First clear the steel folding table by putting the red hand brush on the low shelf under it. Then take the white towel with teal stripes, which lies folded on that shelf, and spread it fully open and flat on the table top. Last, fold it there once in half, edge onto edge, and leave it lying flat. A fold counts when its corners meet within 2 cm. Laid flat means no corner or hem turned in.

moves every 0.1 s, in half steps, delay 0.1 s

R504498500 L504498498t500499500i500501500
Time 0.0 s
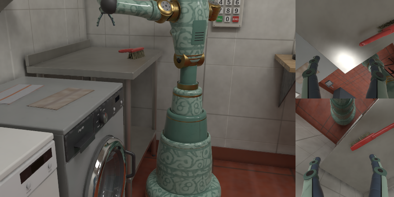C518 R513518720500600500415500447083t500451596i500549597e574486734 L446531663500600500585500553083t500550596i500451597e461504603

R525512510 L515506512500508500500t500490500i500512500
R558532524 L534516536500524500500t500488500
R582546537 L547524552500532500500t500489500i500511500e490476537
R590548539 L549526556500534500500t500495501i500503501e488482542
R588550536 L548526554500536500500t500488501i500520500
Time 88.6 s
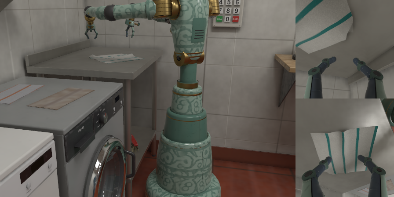C518 R474555725487599489561500421046t500471596i500528597e541526716 L415557714496593537401500489029t500520596i500480597e458519649

R505530497e496536500 L505532497e500546509
R504534500e496538500 L504532498e500548509
R504536500e496540500 L504534498e500550509
R505536497e496542500 L505536497e499552507
R505534497e496540500 L505534497e501550506
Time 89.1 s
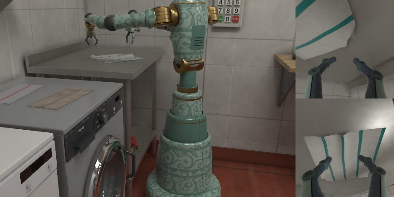C518 R474565725487599489561500421046t500471596i500528597e541537716 L415567714496593537401500489029t500520596i500480597e457532649

R504534498e496538500 L505532497e500550509
R504532498e494538501 L504530500e501550511
R505522497e495534503 L504522500e501546511
Re496516500 Le503530510
L505498497
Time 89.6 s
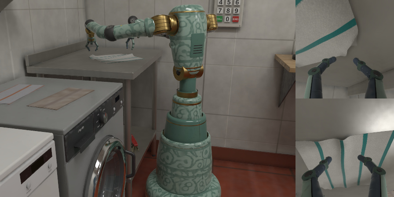C518 R474573724487599489561500421046t500471596i500528597e541547717 L415575714496593537401500489029t500520596i500480597e457544649

hold
R504500500
hold
R504502498 L504502498
R504526498 L501520497
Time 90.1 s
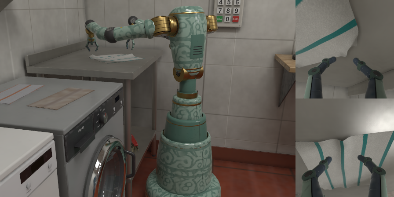C518 R474572725487599489561500421046t500471596i500528597e541547717 L415575714496593537401500489029t500520596i500480597e457544649

R504548500e505514502 L500538496
R505550502 L501540497
R504540500 L503532496
R504528498 L504522498
R504518498 L504514498
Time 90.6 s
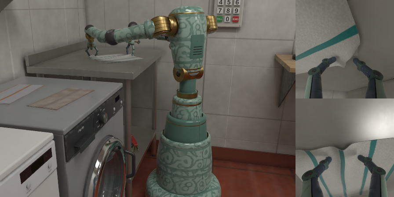C518 R474583725487599489561500421046t500471596i500528597e542551717 L415584714496593537401500489029t500520596i500480597e458548649

R506510499 L504508498
R504508500
R503508501500500500500
Lt500501501i500499501
Rt500499501i500504501 Lt500504501i500496501
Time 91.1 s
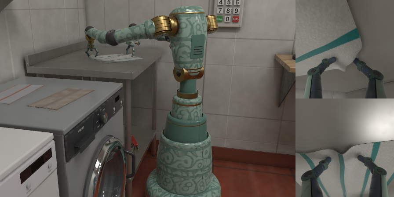C518 R474584725486598489561500421046t500471596i500528596e542551717 L415584714496593538401500489029t500520596i500480596e458548650

Rt500498501 L502506499
Rt500496501i500507501 L499506498t500508501i500493501
Rt500495500i500507501 L497506499i500492501
Rt500493500i500509501 L496508497t500510500i500490501
Rt500492500i500510501 L496508497t500510500i500490501
Rt500492500i500511501 L496508497t500511500i500488501
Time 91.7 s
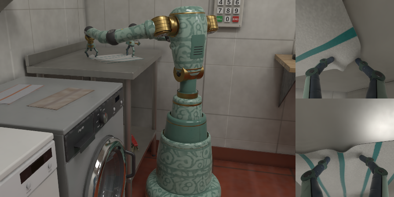C518 R474584725486598489561500421055t500466596i500532596e542551717 L413584714496593538401500489041t500527596i500475596e458547651

Rt500493500i500510500 L499506498t500508500i500488501
Rt500492499i500512499 L499506498t500508499i500486500
Rt500492499i500513499 L499506498i500487500
L499506498t500504499i500488499
Rt500495499i500511498 Lt500501500i500490500
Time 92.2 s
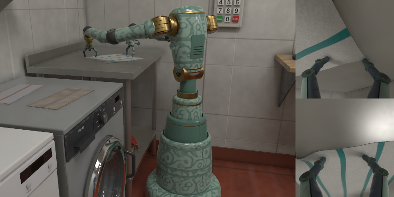C518 R474584725487598489561499421069t500459596i500539597e542551717 L412584713496593538401501489061t500538596i500466596e459546653

Lt500499500
Rt500496499 Lt500497501i500499501
Lt500489500i500515500
Rt500504501i500498501 Lt500479498i500532495
Rt500511501i500487501 Lt500470493i500544486
Rt500517501i500477500 Lt500475493i500537486
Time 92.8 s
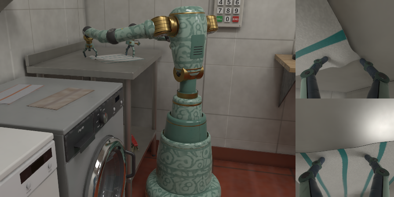C518 R474584725486598489561500421069t500460596i500540597e542551717 L412584713496593537401500489035t500523595i500478595e459546653

Rt500517500i500477499 Lt500485496i500519493
Rt500511500i500484500 Lt500493500i500505501
Rt500509499i500490499 Lt500495501i500502502
R506502499i500497499 L504496500t500497501i500500502
R504482500i500499500 L504480500t500498501i500499502
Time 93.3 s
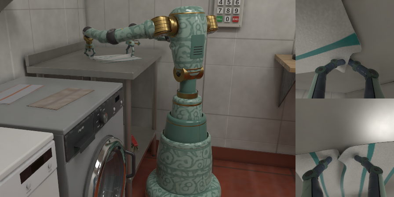C518 R474584725486598490562500421036t500474596i500521596e542551717 L412585713496593537401500489001t500508594i500496592e459546653

R504454500t500506500i500498500 L505460497t500499501i500498503
R505430497t500494501i500509501 L512444489t500500501
R507426496t500482501i500520501e494452510 L519438485i500498502
R505454497t500482500 L518448486t500501501i500498501
hold
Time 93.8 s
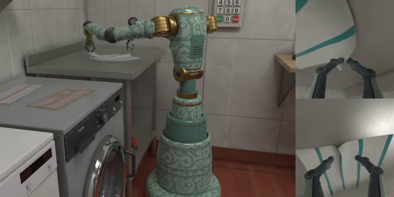C518 R474571725486599490561500421053t500467597i500531598e541543719 L413573712496593537401500489003t500508595i500494595e457543648

R504498498i500505499 Lt500511501i500488501
Lt500522501i500477502
Lt500523500i500476501
Li500483500
hold
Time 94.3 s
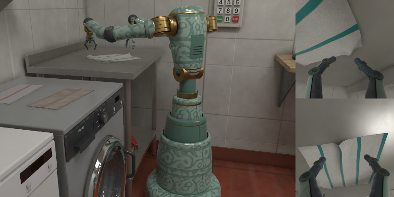C518 R474570725487599489561500421068t500460596i500539597e541543719 L414572711496593537401500489046t500529597i500473597e457543648

Lt500502500
R504502498t500509500i500491500 L504500500500496500500t500499500i500499500
R500512500499494503500t500506501i500492501 L502508508500482500500t500499500
R494522501499490503500t500501500i500499500 L499518516501470502500i500501500
R493526499499490503500t500505500i500495500 L498522519501466502500
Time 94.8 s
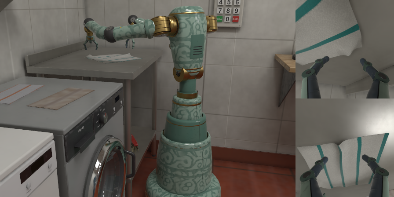C518 R474572725486598488564500423056t500466597i500533597e541544718 L413573713493593536402500480054t500532596i500467597e457544649

R493528499497490504500 L499520516500466500500
R495532498497490504500t500502500i500496500 L500522513500468500500
R497534499t500501500i500497500 L501524511500476500500
R502530499500496500500t500501500 L503526505500486500500
R504524498 L503526501
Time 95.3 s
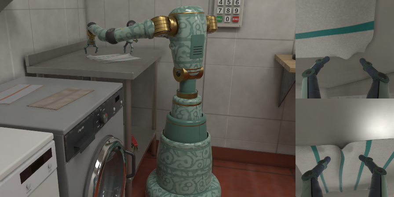C518 R471581725485598486569500428050t500469597i500529597e539546716 L412580717483593533411500455053t500532596i500468597e459546652

R505518497t500506499i500488498 L504522500
R505512497t500499500i500499500 L504516498
Rt500500499i500502500
Rt500499500
Ri500506501 L504502498
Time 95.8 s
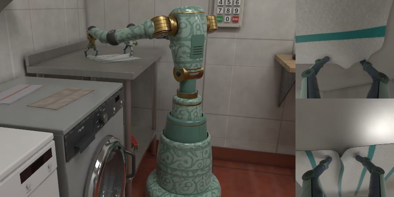C518 R471584725485598486570500428042t500471596i500524596e539546715 L412584717483593534411500454053t500532596i500468596e459548653

Ri500506501
Rt500497501i500509501 Lt500502501i500499501
R505504497i500509501
R507504496t500495500i500511500 L503502496t500503501i500497501
R509504495t500495500i500509500 L501502497t500503500
R509504495t500494500i500509500 L501504497t500504499i500496500
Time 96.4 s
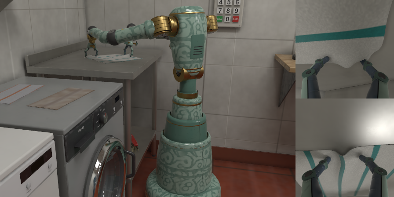C518 R471584725485598486570500428054t500468596i500533596e539547715 L412584717483593534411500454056t500534597i500467597e459548653

R509504495t500494500i500507500 L501504497i500496500
R506504495t500493500i500507500 Lt500504499i500495500
R506504495i500505500 L501502497
R508504494t500493499i500506499 Lt500503500i500496500
R509504495 L503502496
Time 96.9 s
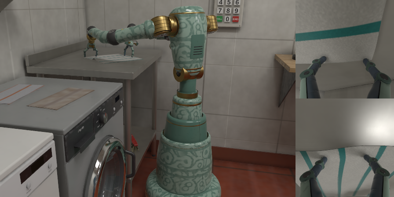C518 R472584724485598486570500428065t500462597i500538597e540548716 L411584716483593534411501454066t500539596i500461596e459547653

R509504495 L503502496
hold
Rt500499500i500505500 Lt500501500i500500501
hold
Rt500501500 Li500501501
Rt500502501i500499501 L504502498t500497501i500505501
R503502501t500513501i500482500 Lt500492501i500513501
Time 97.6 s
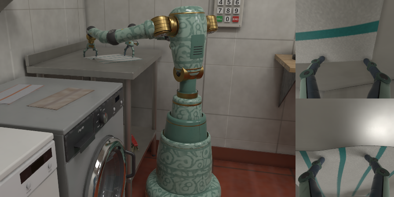C518 R473584723485598486570500428070t500459596i500540597e541549717 L411584716483593534411501454068t500539596i500460597e459547653

R501502502t500524500i500465496 L504500498t500486500i500522500
R501500502t500532495i500454487 Lt500485500i500524499
R501502502t500528492i500463485 L504500498t500490499i500516499
R503500501t500494500i500516502 Li500508499
Rt500474503i500537508 L505498497
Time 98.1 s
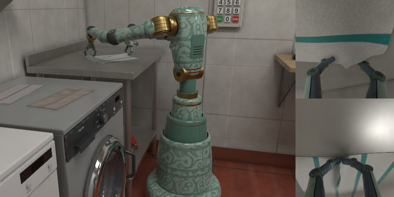C518 R472584724486598486570500428003t500488593i500501590e540548716 L411584716483593533411500454034t500524596i500479596e459547653

R505494497t500472502i500540506 L505496497t500499500
Rt500484500i500522501 Lt500495500i500502500
Rt500497500i500513499 Lt500496500
Ri500502500 Li500501500
Ri500498500 Lt500498500i500501500
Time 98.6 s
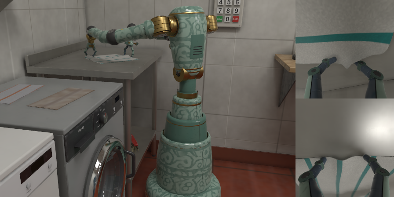C518 R472584724485598486570500428065t500463596i500539597e540548716 L411584716483593533411500454028t500520596i500481596e459547653

Rt500501500 Lt500503501i500496501
Rt500501500i500497500 Lt500515501i500485501
Lt500519500i500481500
Li500483499
Li500487499
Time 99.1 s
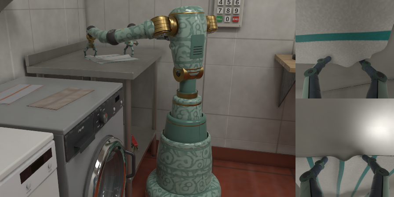C518 R472584724485598486570500428061t500464596i500536597e540548716 L411584716483593533411500454060t500536597i500465597e459547653

Li500495500
Li500499500
Rt500499500i500502500 Li500502500
R505486497t500498500 L505484497t500503500i500499500
R505468497 L505464497
R503454496 L504454495498504501500
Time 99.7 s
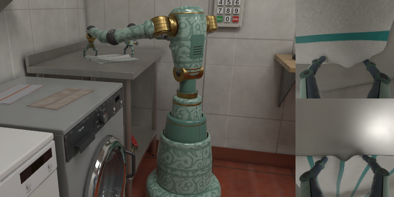C518 R472582724486598486570500428063t500463596i500537597e540547717 L411582716483593533411500454069t500540596i500460597e459546653

R502450495 L506458490496510502500
R500448491 L507466483494518501500
R498448488 L509472478490526503500
R498460488 L510478472488530504500
R501480493 L510480472488532504500
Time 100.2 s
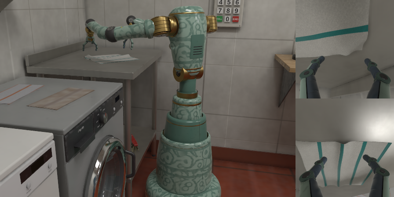C518 R471569722485598486570500428064t500463596i500537597e538540716 L411573712486594530405496469071t500541596i500459597e457542650

L510482472488532504500
L510482472487530505500
L510482472486530503500
L510482472488532502500
L510482472488532504500
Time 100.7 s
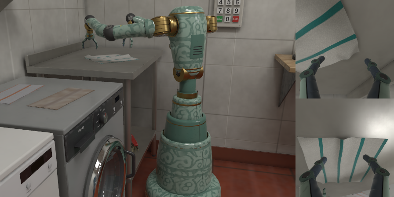C518 R470568722485598486570500428064t500463596i500537597e538540716 L413569705491597522400492498071t500541596i500459597e456540647

L509482470488532504500
L509482470488532502500
L510482472488530502500
L510486479490522503500
hold
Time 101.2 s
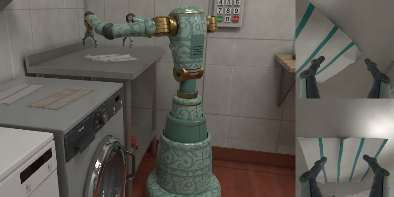C518 R470568722485598486570500428064t500463596i500537597e538540716 L415564698494599513404491527071t500541596i500459597e455538643

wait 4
L504498500
hold
hold
R504500498t500501500i500498500 L505500497500504500500t500499500i500501500
R498508496497506506500t500506500i500495500 L510504493497516499500t500488500i500512500
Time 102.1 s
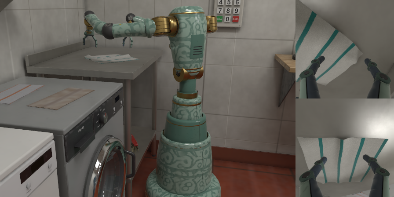C518 R470568722485598486570500428064t500463596i500537597e538540716 L415564697494599512405491530071t500541596i500459597e455538643

R491514496490514512500i500495500 L516510487493528499500t500491501i500512501
R488518495489518513500t500504500i500495500 L519514485491536500500t500497500i500503500
R488518495490516512500i500495500 L519516484490538498500t500496500i500504500
R495512496493510508500 L519514484490536498500t500494500i500516498
Rt500501500 L519514485490536498500t500501500i500503500
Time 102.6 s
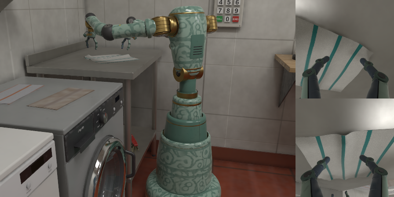C518 R467572721474595480560500420051t500468596i500530597e539544716 L419568694498600506419495558048t500530597i500472597e455540640

Rt500503500 L519514485490536498500t500499500
Rt500502500i500494500 L518512486492534497500
Rt500510499i500482497 L513506491495522498500i500497500
Rt500502500i500495500
Rt500499500i500505500 L504500498
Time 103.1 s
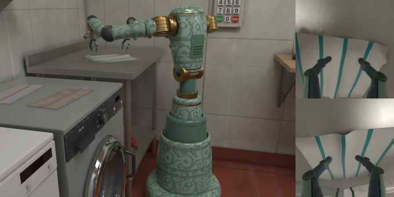C518 R467572721474594480560500420033t500475596i500518596e539544716 L422571691500600500435500576047t500529597i500471597e455541638

hold
L504498498
hold
R504512500 L504512500
R504538503 L501540502
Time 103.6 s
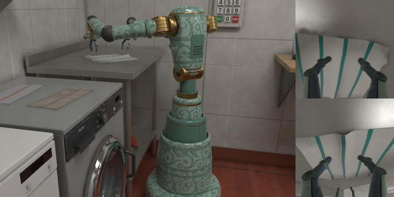C518 R467573721474594480560500420046t500471596i500528596e539545716 L422572691500600500434500575047t500529597i500471597e455541638

R504550503 L501554502
R503544501 L503550501
R504532500 L504536500
R506522499 L504522498
R506512499 L504512498
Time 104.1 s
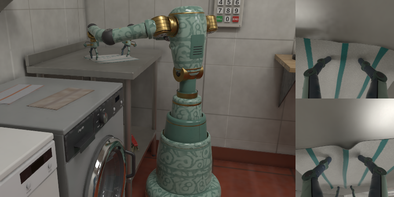C518 R466584722474594480560500420047t500471596i500528596e539549714 L422584692500600500434500575047t500529597i500471597e455546638

hold
Ri500501501
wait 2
Rt500503500i500496501 Lt500498500i500504500
Rt500507500i500489500 Lt500493499i500511499
Rt500510499i500485498 Lt500490499i500515498
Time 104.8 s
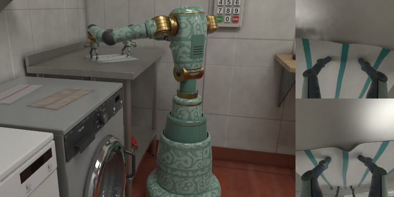C518 R466584722474594480560500420046t500471596i500528596e539549714 L422584692500600500434500575047t500529597i500472596e456546638

Rt500510499i500485498 Lt500490499i500514498
Rt500510499i500488498 Lt500490499i500512498
Rt500509499i500491498 Lt500490499i500509499
Rt500506500i500495500 Lt500493500i500505500
Ri500498501
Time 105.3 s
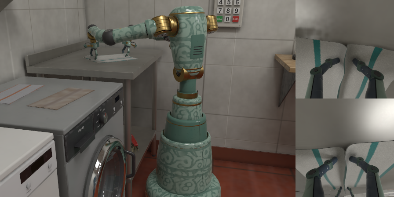C518 R466584722474594480560500420014t500485594i500510594e539549714 L421584692500600500434500575015t500515595i500489594e456546638

R505502497i500501501 Li500500501
Rt500499501i500503501 Lt500501501i500498501
Rt500500502i500504502 Lt500502502i500496502
Rt500500501i500498500 L504502498t500499500i500503500
Rt500504499i500491497 Lt500494499i500509497
Rt500505499i500490497 Li500510497
Rt500505499 Lt500495499
